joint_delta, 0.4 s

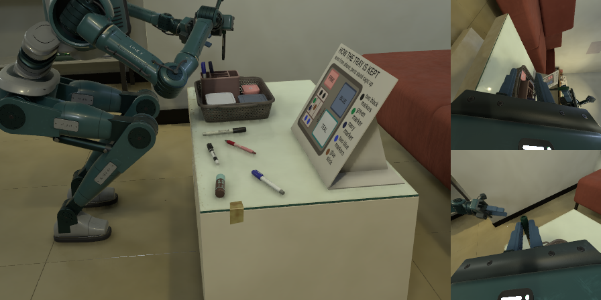R joints 50 15 -49 104 -118 50 -6, 485 122 669, 30 90 -32, 94 -33 -3, 14. L joints 110 104 -134 119 165 -13 -30, 439 352 581, 80 -51 -30, 0 -51 86, 38. Torso joints 3. Base. Camera 329 -1795 988, 7 92 -38, 100 -9 -4

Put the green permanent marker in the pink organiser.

R480504492499497484485494 B500500500
